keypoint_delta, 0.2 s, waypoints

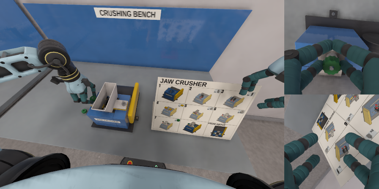R 355 236 174, 1 100 0, -42 0 91, 36, tips 19 -26 131, 19 26 131, -19 26 131, -19 -26 131. L -254 369 260, 0 100 0, 5 0 100, 0, tips 19 6 127, 19 -5 126, -19 -19 131, -19 19 131. Camera 550, 0 80 61, 100 0 0

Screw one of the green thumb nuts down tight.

R500500500502500496498500504t500500501i500500500m500500500r500501500 L500500501502501500499501500t500493496i500513493m500527487r500472486
